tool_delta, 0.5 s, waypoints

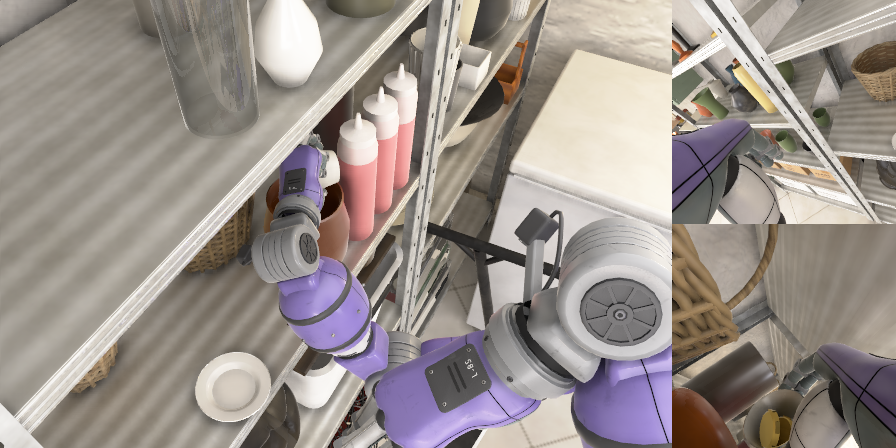R -37 675 710, 34 61 71, -18 -70 69, 59, tips 15 10 124, 23 86 126, 6 82 125, -10 42 56. L 62 494 201, 0 100 0, 97 0 26, 96, tips 15 12 123, 21 -106 124, 4 -106 125, -13 -107 122. Camera 2024, -1 75 66, 100 1 0

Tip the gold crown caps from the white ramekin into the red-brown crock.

R512500491480472473486t499514499i499494500m500493499r500500500
